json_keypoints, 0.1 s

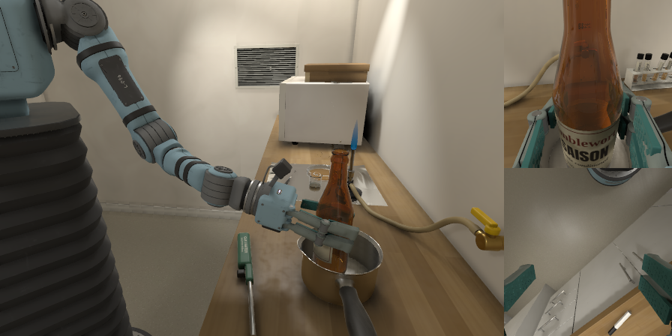R 553 -212 226, 0 0 -100, 0 100 0, 120. L 581 468 114, 78 59 -20, 60 -80 -1, 58. Camera 817 106 383, -75 54 -37, 59 81 -2
{"right": {"points": [553.4, -211.5, 346.1, 553.3, -281.6, 226.2, 553.2, -141.6, 226.0]}, "left": {"points": [487.3, 396.7, 138.6, 604.4, 436.7, 114.1, 557.6, 498.6, 114.6]}}

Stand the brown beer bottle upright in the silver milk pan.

{"right": {"points": [553.1, -211.7, 346.2, 552.9, -281.8, 226.2, 552.9, -141.8, 226.1]}, "left": {"points": [487.0, 396.1, 127.4, 601.1, 439.8, 102.5, 560.2, 494.0, 102.9]}}
